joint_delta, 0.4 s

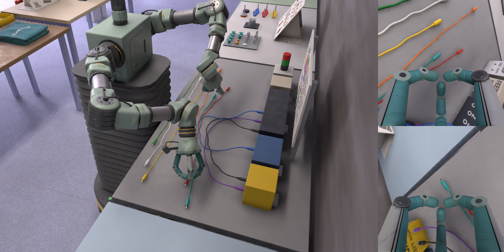R joints 97 61 -110 110 92 -112 -25, 505 -472 76, 25 -54 -80, -32 74 -60, 13, tips 0 -14 132, 12 7 132, -13 8 132. L joints 109 4 -125 104 136 -110 33, 438 124 80, 5 59 -80, 4 80 60, 13, tips 0 14 132, 13 -8 132, -13 -7 132. Torso joints 349. Base. Camera 733 -1167 896, -25 74 -62, 95 32 1

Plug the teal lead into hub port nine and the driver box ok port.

R488486489477518494545501t500500500i500500500m500499500 L482508483489511520522501t500500500i500500500m500499500 B500500500
